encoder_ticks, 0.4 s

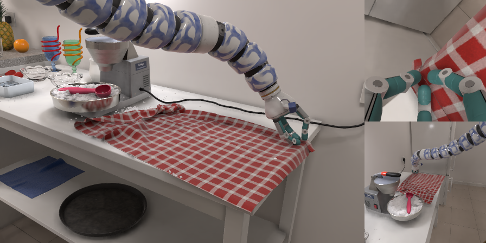R joints 49 17 -14 7 -49 -20 -118, 803 -684 17, 20 -56 -81, -20 78 -59, 12, tips 0 -15 147, 12 5 146, -12 5 146. Torso joints 754. Camera -137 -893 406, 78 51 -36, 56 -83 3
2604,2237,1884,2127,1491,1824,706,12,0,-15,147,12,5,146,-12,5,146,754

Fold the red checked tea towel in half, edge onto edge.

2588,2248,1893,2112,1496,1828,736,93,0,-50,147,54,33,143,-54,33,143,753
